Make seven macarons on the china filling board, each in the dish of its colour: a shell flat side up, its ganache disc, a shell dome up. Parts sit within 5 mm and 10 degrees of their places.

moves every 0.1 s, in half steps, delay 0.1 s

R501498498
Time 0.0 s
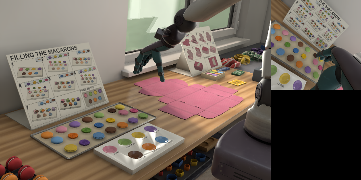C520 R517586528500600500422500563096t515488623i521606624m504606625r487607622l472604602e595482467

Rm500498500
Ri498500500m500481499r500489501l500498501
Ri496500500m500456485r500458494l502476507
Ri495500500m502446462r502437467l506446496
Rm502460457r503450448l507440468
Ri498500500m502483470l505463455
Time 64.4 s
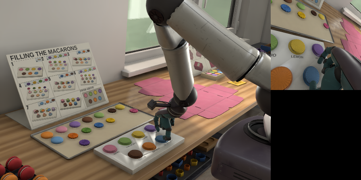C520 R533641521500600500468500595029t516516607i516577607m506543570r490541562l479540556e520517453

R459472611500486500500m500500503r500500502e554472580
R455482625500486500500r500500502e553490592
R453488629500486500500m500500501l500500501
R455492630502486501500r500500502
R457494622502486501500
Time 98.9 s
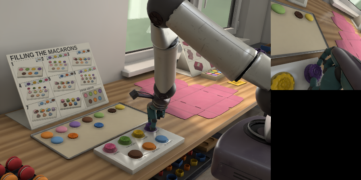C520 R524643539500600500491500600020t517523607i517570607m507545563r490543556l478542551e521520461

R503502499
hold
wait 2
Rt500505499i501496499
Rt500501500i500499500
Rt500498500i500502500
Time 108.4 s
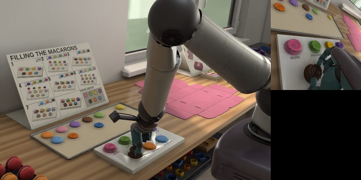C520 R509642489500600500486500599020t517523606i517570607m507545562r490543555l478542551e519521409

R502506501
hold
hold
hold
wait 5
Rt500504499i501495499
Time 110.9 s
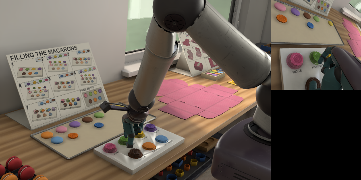C520 R500636495500600500485500599030t516516607i516577608m507544574r490540566l478539560e521514415

R391490562
R392494560
R390498559499496502500
R390500559
R392506560502496501500
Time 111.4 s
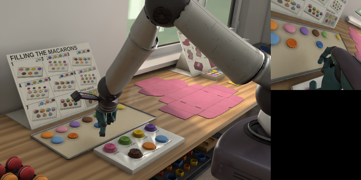C520 R476634507501600500483500599030t516516607i516577608m507544574r490540566l478539560e518515432

R393512558502496501500
R401522554
R421538543
R449548529499498502500
R474548515
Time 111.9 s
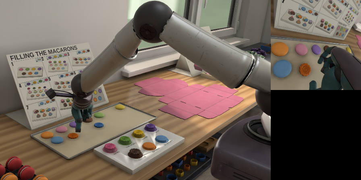C520 R454640519501600500481500598030t516516607i516577608m507544574r490540566l478539560e512530449

R490536505501498503500
R499520502
hold
hold
hold
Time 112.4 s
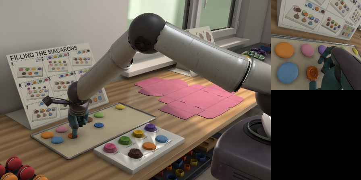C520 R452645520500600500480500598030t516516607i516577608m507544574r490540566l478539560e510535449

hold
R503502499
R503506499
R502510501
R502512501
R502512501
R502512501
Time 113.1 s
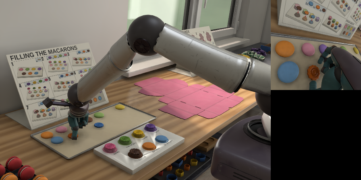C520 R452647520500600500480500598030t516516607i516577608m507544574r490540566l478539560e510537449

R503510499
R503508499
R503504499
hold
hold
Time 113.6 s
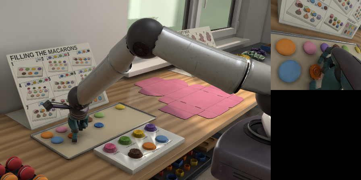C520 R452649520500600500480500598030t516516607i516577608m507544574r490540566l478539560e509538449

Rt501509499i501491500
Rt501512499i501488500
hold
Rt500499500i500500499m500500499l501500499
R503502499t500502499i500497498m500500497r500500497l501501498
Rt500505498i501495497l501500497
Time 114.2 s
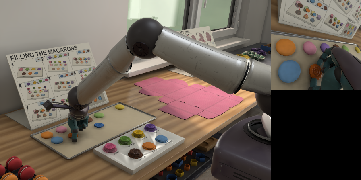C520 R452649520500600500480500598021t516522606i517571607m507544573r490540565l479539559e509538449

R503496499m500500497r500500497l501500497
R503484499t501508498i501492498m500500497r500500497l501500497
R510468499m500500497r500500497
R526450495m500500497r500500497l500500498
R554444489m500500497r500500497l500500498e523432486
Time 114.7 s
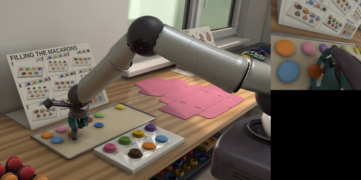C520 R453646520500600500480500598019t516523606i517570607m507544568r490540560l479539555e510534449

R585450480
R611464473m500500497r500501498l500501498
R628478472
R631486471
R633490472m500501498r499501499l500501499
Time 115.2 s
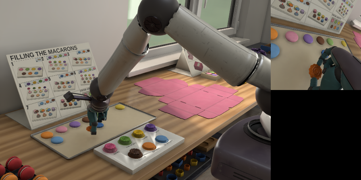C520 R475638515499600500480500598019t517523606i517570607m507544564r490541558l479540552e516520440

R633494472
R634496470
R634498470r500501499l500501499
R634500470
R627502473
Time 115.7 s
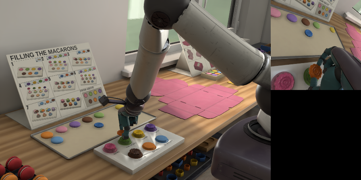C520 R501637509499600500480500598020t517523606i517570607m507545563r490542556l478542551e518516430

R614506476
R592508482e489524476
R563514485
R539516491
hold
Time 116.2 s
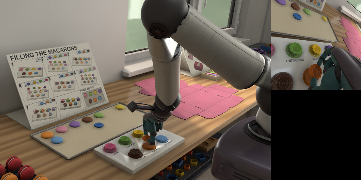C520 R521639504500600500480500598020t517523606i517570607m507545563r490542556l478542551e516520424

hold
R504500500
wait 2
R502500501
R502504501
R502508501
R502510501
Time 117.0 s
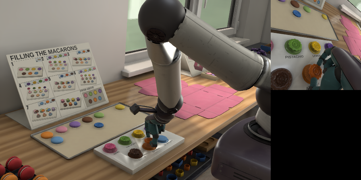C520 R522641504500600500480500598020t517523606i517570607m507545563r490542556l478542551e515523423

R502510501
R503508499
R503508499
R503506499
R500506500
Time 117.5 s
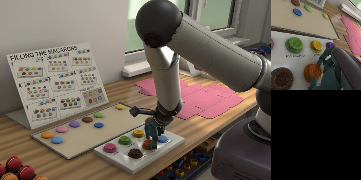C520 R522643504500600500480500598020t517523606i517570607m507545563r490542556l478542551e513525423

hold
hold
hold
Rt501506498i501493498r500501500
Rt500503499i500497499
Rt500499500i500501500r500499500
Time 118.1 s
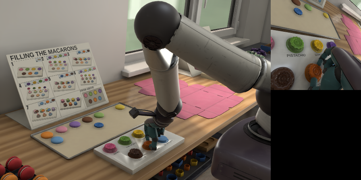C520 R522644504500600500480500598020t517523606i517570607m507545563r490542556l478542551e513526423

Rt499497500i499503500r500499500
Rt497495501i499504500
Rt498494501i499506500m500499504r500500503l500499503
Rt500496500m500499506r500499504
Ri500502500m500500506r500497504l501498506
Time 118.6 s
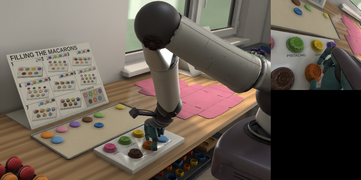C520 R522644504500600500480500598027t515518607i516575607m507545564r490542557l478542551e513525423

R503498499m500500506r500499506l500499503
R503488499m500499505l501498503
R502474501m500499504l501499503
R489460514r500500502
R471454527
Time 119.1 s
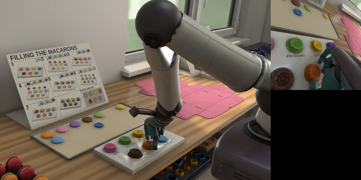C520 R522642504500600500480500598029t516516607i516577607m507543573r490540564l479539557e514524423

R446460549r500500501l500500501
R425470564
R413480575
R409488582
R409492582500498500500
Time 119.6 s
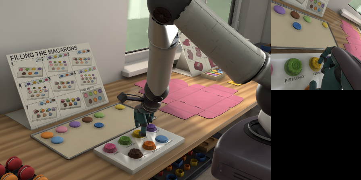C520 R508635516500600500480500598029t516516607i516577607m507543574r490540566l479539559e520513438

R409496582
R407498581
R406502578e508526592
R406510578e504540592
R409516578e500552587
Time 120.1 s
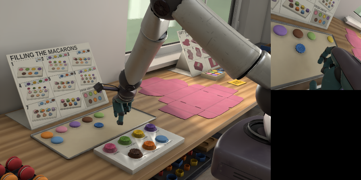C520 R489635532501600500479500598029t516516607i516577607m507543574r490540566l479539559e522514455

R426530567e491564572
R443542550e484568552
R469548528e483560532
R485542512
R497526505
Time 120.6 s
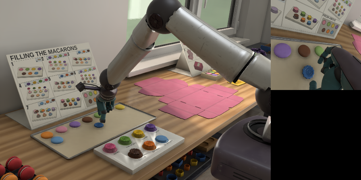C520 R474642545500600500479501598029t516516607i516577607m507543574r490540566l479539559e520528470

R502512501
hold
hold
hold
hold
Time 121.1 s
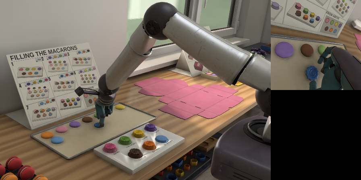C520 R473645545500600500479500598029t516516607i516577607m507543574r490540566l479539559e520530470

R503502499
R501506498
R500510500
R500510500
R502510501
R503510499
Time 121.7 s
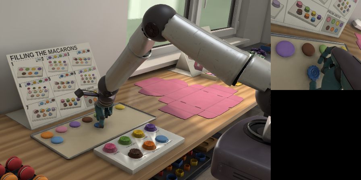C520 R473647545500600500479500598029t516516607i516577607m507543574r490540566l479539559e519531470

R503510499
R503510499
R503508499
R503506499
R502504501
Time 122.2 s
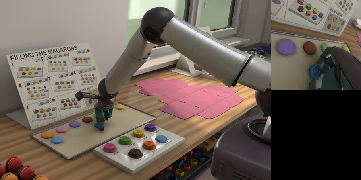C520 R473649545500600500479500598029t516516607i516577607m507543574r490540566l479539559e518533470

hold
hold
Rt501502500i500497501
Rt502512500i501488501
R503502499
R504502498t500502499i500500499
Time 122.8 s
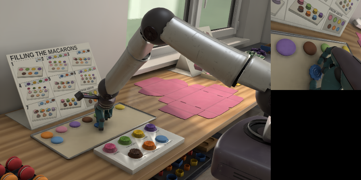C520 R473649546500600500479500598024t516520607i516573608m507543574r490540566l479539559e518533470

Rt500502498i501499498m500500498r500500498l500501499
Rt500505497i501495497m500500497r500500497l501500497
Rm500500497r500500497l501500497
R503490499t501507499i501492499m500500497r500500497l501501497
R504478500m500500497r500500497l501500498
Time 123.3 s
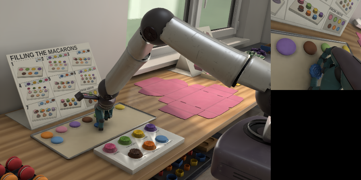C520 R473650545500600500479500598019t517523606i517571606m507543571r490540563l479539556e518533470

R515460495m500500497r500500497l500500498
R531446488t501508498i501493497m500500497r500500497l500500498
R561446474m500500497l500500498
R587456462m500500497r500501497l500501498
R606472455
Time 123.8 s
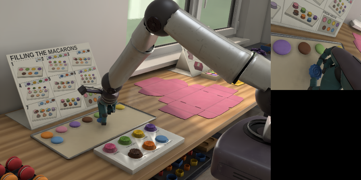C520 R479641543500600500479500598019t517523607i517570607m507543566r490540559l479540553e521522465

R612484452m500501498l500501499
R615490451i501493498r499501499l500501499
R618494451
R616496450
R616498450t500508498m500501499r500502499
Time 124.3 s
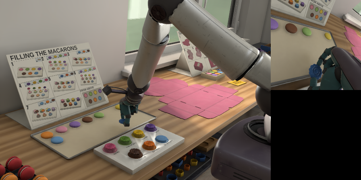C520 R501638533500600500479500598019t517523607i517570607m507544564r490541557l478541551e521516455

R616500450e484508450
R615502451
R604504454
R591506460
R567512471
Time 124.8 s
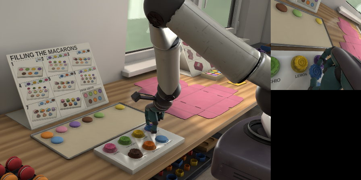C520 R527638522500600500479500598020t517523607i517570607m507545563r490543556l478541551e517518444

R545516481
R522514490
hold
hold
hold
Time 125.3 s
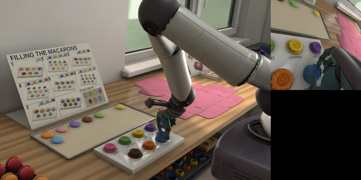C520 R534641519500600500479500598020t517523607i517570607m507545563r490543556l478541551e515522443

hold
R503502499
R504508500
R504512500
R504512500
R503510499
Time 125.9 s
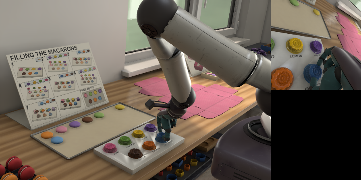C520 R534642519500600500479500598020t517523607i517570607m507545563r490543556l478541551e514523444

R503508499
hold
hold
hold
Rt501507498i501494498
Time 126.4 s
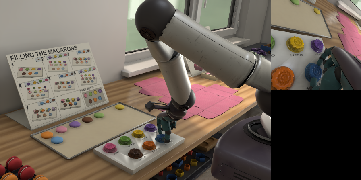C520 R534644518500600500479500598020t517523607i517570607m507545563r490543556l478541551e513525444

Rt500503499i500497499
Rt500499500i500501500
Rt500497500i500503500
Rt499495501i499504500
Rt498492502i499508501m500499504r500498503l500500502
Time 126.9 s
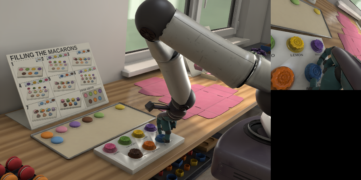C520 R534644518500600500479500598023t517521607i517573608m507545563r490543556l478541551e513525444

Rt499494501i499506501m500498507r500497504l500499503
Rt500497500m500498507r500498506l501498506
Rm500500506
R500488500m500500505l500500503e503492492
R497474501r500500502l500500502
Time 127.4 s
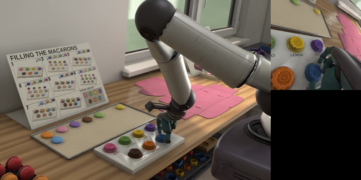C520 R534644518500600500479500598032t516514608i516579609m507543571r490540562l479539557e513525444

R476462504r500500502l500500502
R451458507r500500502
R415462511r500500502
R388472513
R372480517
